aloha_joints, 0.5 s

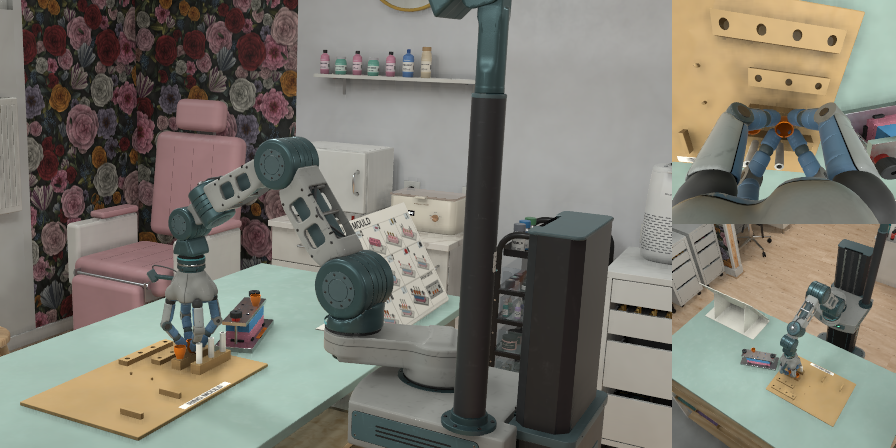R joints -20 23 30 99 0 52 122, 623 31 905, 0 0 -100, -58 -81 0, 20, tips 0 -20 157, 20 0 157, 0 19 157, -19 0 157. Torso joints 593. Base. Camera -502 1385 1522, 49 -85 -20, -86 -50 3
[-0.343, 0.401, 0.517, 1.719, 0.003, 0.909, 2.129, 0.12, 0.000, -0.020, 0.157, 0.020, 0.000, 0.157, 0.000, 0.019, 0.157, -0.019, 0.000, 0.157, 0.593, 0.000, 0.000, 0.000]

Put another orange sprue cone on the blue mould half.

[-0.321, 0.391, 0.413, 1.640, 0.004, 1.092, 2.117, 0.03, 0.000, -0.014, 0.154, 0.011, 0.000, 0.153, 0.000, 0.010, 0.152, -0.008, 0.000, 0.153, 0.593, 0.000, 0.000, 0.000]
